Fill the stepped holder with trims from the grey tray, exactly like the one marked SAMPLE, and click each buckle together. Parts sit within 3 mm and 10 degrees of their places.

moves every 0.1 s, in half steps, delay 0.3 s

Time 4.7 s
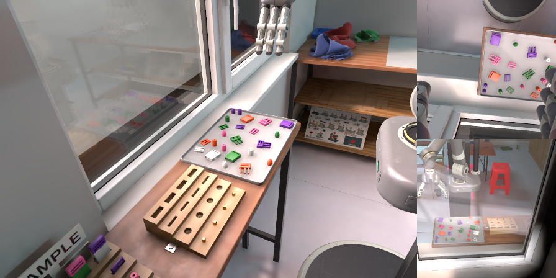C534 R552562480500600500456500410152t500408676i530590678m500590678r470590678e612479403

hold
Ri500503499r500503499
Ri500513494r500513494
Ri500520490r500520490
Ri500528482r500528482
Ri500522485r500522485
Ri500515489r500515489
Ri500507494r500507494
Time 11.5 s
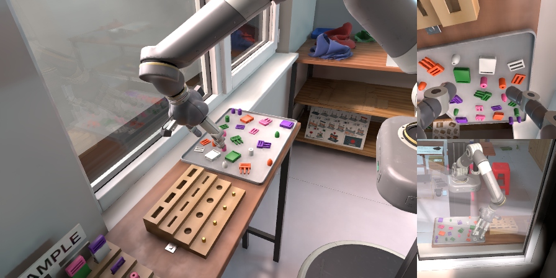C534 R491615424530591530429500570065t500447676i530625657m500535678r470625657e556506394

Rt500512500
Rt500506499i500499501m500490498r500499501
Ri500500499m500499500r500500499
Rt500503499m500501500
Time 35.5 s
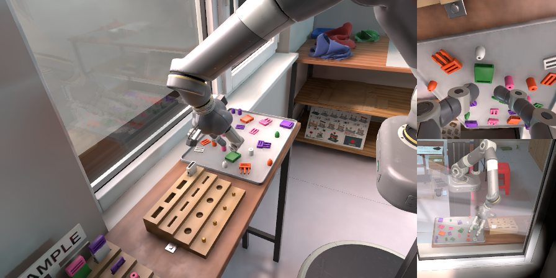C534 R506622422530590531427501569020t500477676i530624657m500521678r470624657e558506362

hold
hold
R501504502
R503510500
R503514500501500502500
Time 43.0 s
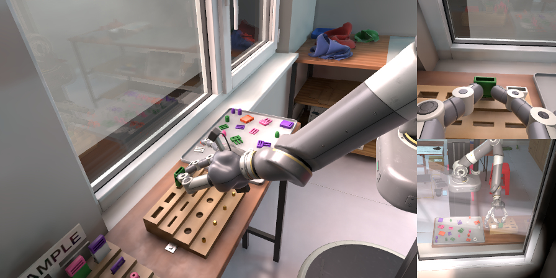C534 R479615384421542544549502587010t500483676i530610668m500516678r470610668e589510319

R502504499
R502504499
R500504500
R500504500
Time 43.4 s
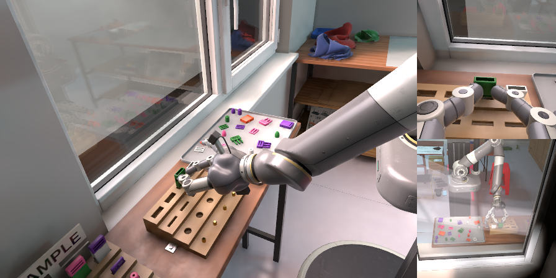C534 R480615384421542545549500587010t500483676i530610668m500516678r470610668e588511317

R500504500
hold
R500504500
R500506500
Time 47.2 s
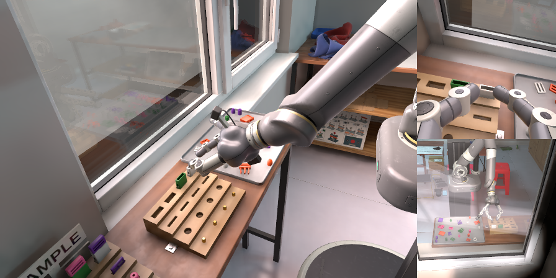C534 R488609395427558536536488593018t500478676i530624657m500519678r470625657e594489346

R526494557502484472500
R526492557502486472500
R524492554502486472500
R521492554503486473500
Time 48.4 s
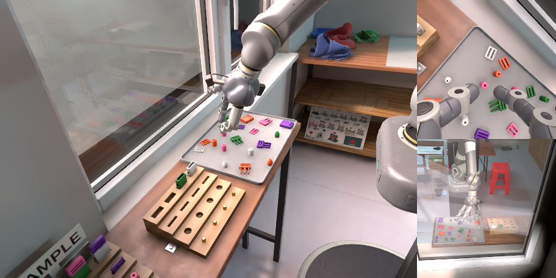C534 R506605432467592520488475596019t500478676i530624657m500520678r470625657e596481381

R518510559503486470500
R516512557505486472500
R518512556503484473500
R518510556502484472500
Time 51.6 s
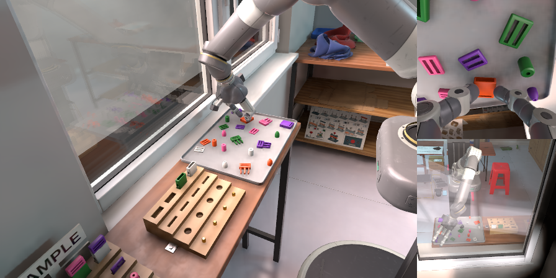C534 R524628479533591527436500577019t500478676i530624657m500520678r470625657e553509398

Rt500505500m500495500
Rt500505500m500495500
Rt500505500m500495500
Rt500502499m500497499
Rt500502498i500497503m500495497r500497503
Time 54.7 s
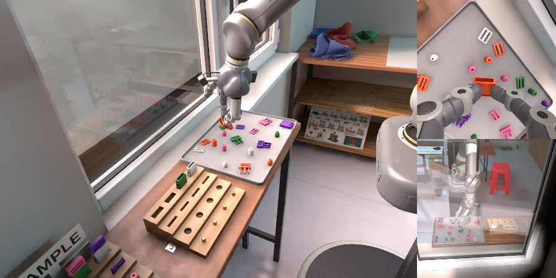C534 R506604435477595519480476595011t500481676i530610667m500515678r470615665e593481381

R475498444496514525500
R473504445497514524500
R474508447499514526500
R475508449497512524500
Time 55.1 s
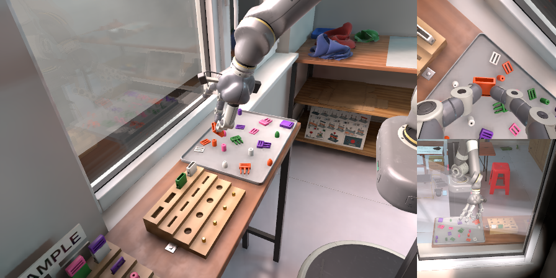C534 R500601422461589521496475597011t500481676i530610667m500515678r470615665e600479378

R476506453496512522500
R476508453497512524500
R473508448499514526500
R473508445499514526500
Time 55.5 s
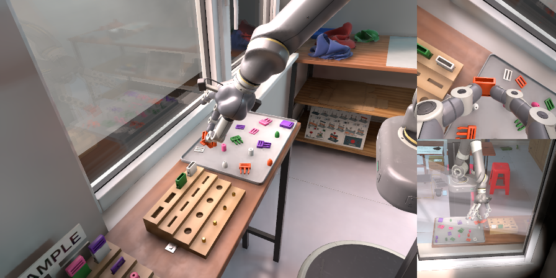C534 R494603410448582524510477597011t500481676i530610667m500515678r470615665e599481368

R472506444499514526500
R470506445499514526500
R469506443499514526500
R471508442497514527500
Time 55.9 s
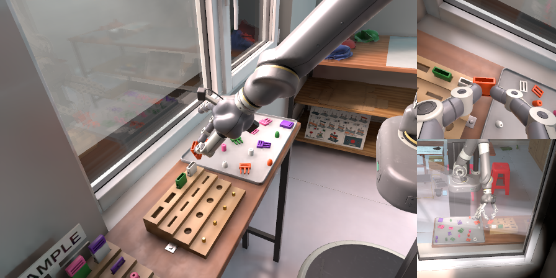C534 R487604399436571529524482595010t500481676i530610667m500515678r470615665e597487347

R471508442498514528500
R469510443500514527500
R469512443499514526500
R474520450499512523500
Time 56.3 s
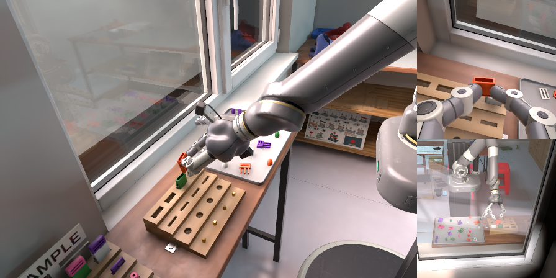C534 R480605386427558536538490592010t500481676i530610667m500515678r470615665e596502324

R483530466499510516500
R490534480500506510500
R496532491
R502522499
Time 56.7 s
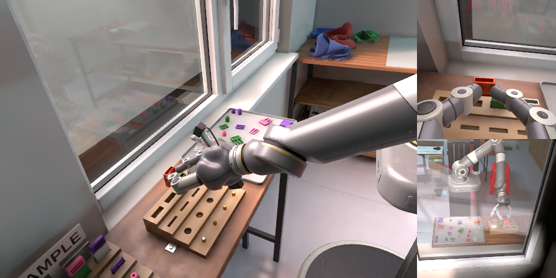C534 R473610374422544544549500587010t500481676i530610667m500515678r470615665e599525303

hold
hold
hold
R500500500499500498500
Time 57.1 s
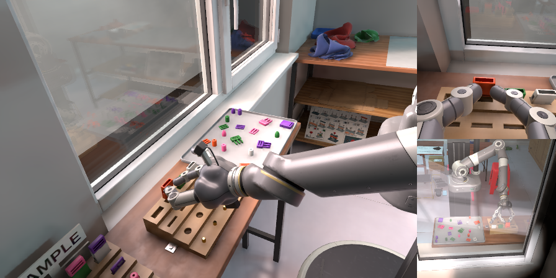C534 R473614373421542545550500587010t500481676i530610667m500515678r470615665e598531300

R500500500495498493500
R502498499493496490500
R501500502494498492500
hold
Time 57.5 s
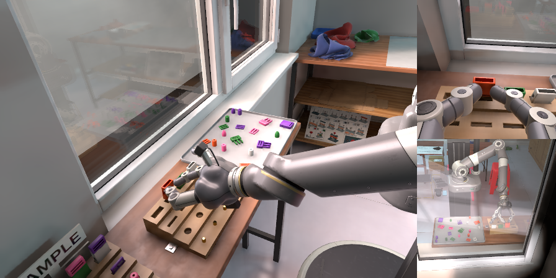C534 R473615373422543544549500587010t500481676i530610667m500515678r470615665e597527302

R500502497
R502502499
hold
R500502500
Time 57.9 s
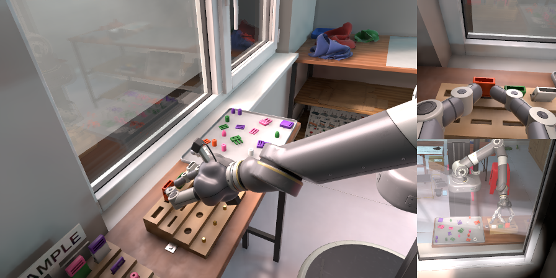C534 R473615373423548542548501588010t500481676i530610667m500515678r470615665e596523305

R500504500
R500504500
R500504500
R500504500
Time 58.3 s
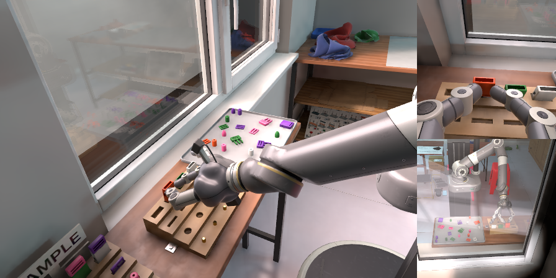C534 R473615373423548542548501588010t500481676i530610667m500515678r470615665e596523305

R501504502
R501504502
R500504500
R498504501
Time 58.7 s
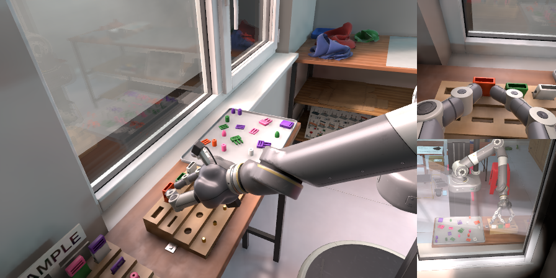C534 R473616373423548542548501588010t500481676i530610667m500515678r470615665e595523305

hold
hold
hold
Ri500501500
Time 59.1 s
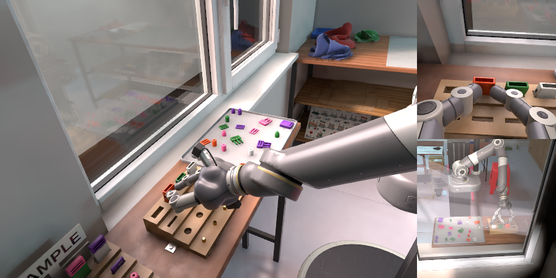C534 R473617373423548542548501587010t500481676i530610667m500515678r470615665e595524305

Rt500502499i500504498m500498499r500504497
Rt500499500i500510493m500502500r500505496
Rt500497500i500512491m500504500r500505496
Rt500496500i500511492m500504500r500505496
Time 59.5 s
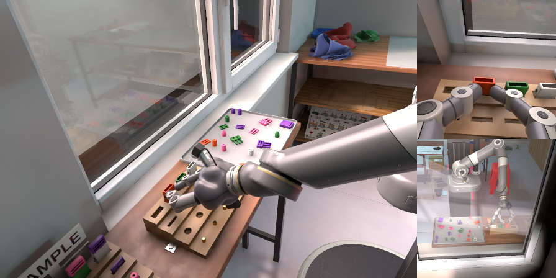C534 R473617373423548542548501588010t500481676i530611667m500515678r470615665e595524305

Rt500497500r500505495
Rr500505496
R503498498r500505496
R506496498i500501499
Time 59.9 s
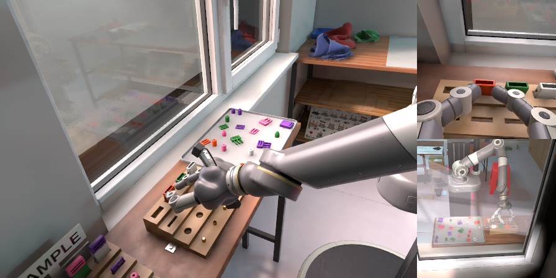C534 R473617373423548542548501588016t500479676i530624658m500518678r470620661e595524305

R508490497r500502498
R508484497
R508480497i500502498
R508478497
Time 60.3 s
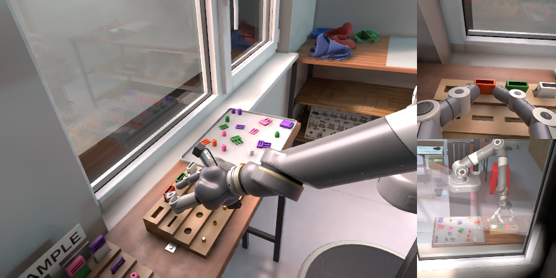C534 R474617372423548542548501588018t500478676i530623658m500519678r470624658e596523305

R503484498
hold
hold
hold
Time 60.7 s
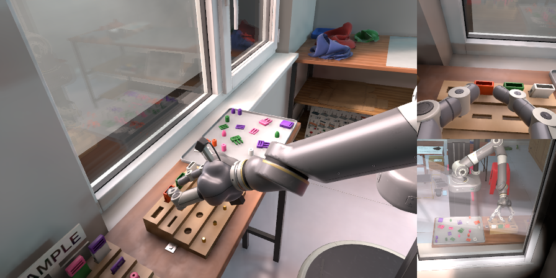C534 R475612372423548542548501588018t500478676i530623659m500519678r470623659e600521305

R505482507499500498500
R510466515497500495500
R528472536491502487500
R546488553488502479500
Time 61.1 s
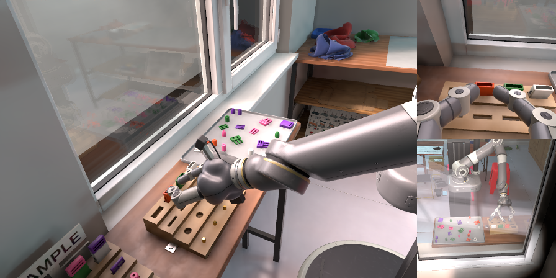C534 R476612371423549542548501588018t500478676i530623659m500519678r470623659e600519306

R553492563485502476500
R555492564483502476500m500501500
R558492567483502473500
R558492571482502471500
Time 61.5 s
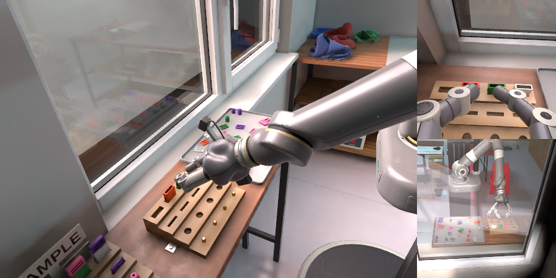C534 R483607380430560539549502587018t500478676i530623659m500519678r470623659e601500323

R560492570482502471500e515440620
R561492572482502471500
R560492573483502470500
R560492573483504470500t500499500
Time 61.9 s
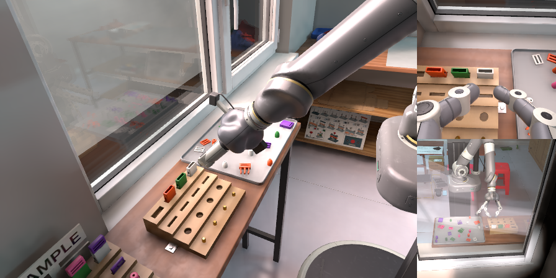C534 R497605395444577530551504586019t500478676i530623659m500520678r470623659e604484350

R558492571482504471500
R557492572482502471500e495494548
R556498571483502470500e470506507
R548506564485502472500e443516479
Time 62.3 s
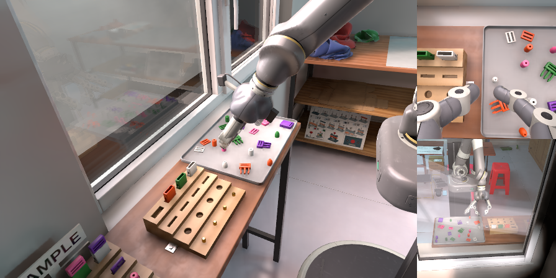C534 R511604410462591519553504585019t500478676i530623659m500520678r470623659e608478371

R545510563486504473500e419524469
R549514568483504473500e400534471
R551516572483502473500e387546483
R548516571484500474500e384554497
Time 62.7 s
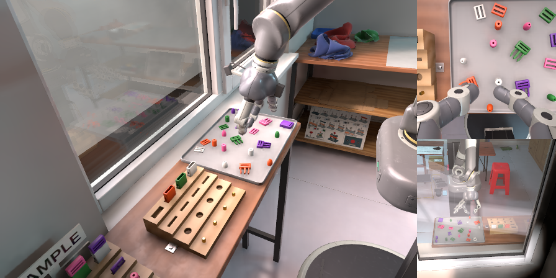C534 R523605425482598507555504583020t500477676i530623659m500520678r470623659e597481370

R548514571484502474500e396552523
R548512571485502472500e415546549
R548512571485502472500e429544566
R548512571483502473500e433548575
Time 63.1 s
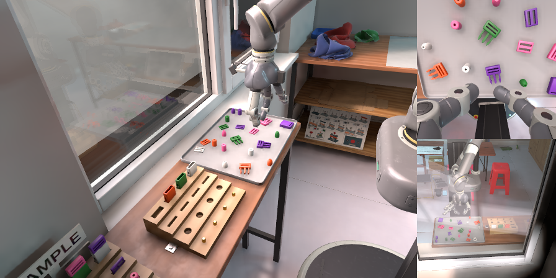C534 R535608440501600494557504582020t500477676i530623659m500520678r470623659e574491371

R551514574483502473500
R551516574483502473500
R550518570483502473500
R540530552488500479500
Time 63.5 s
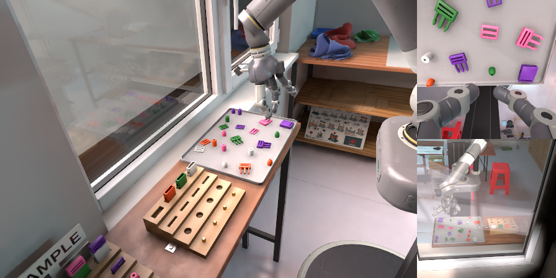C534 R547610456522596481559502581020t500477676i530623659m500520678r470623659e559502388

R526544533493500487500
R513542515498500494500
R505534504
R502518499
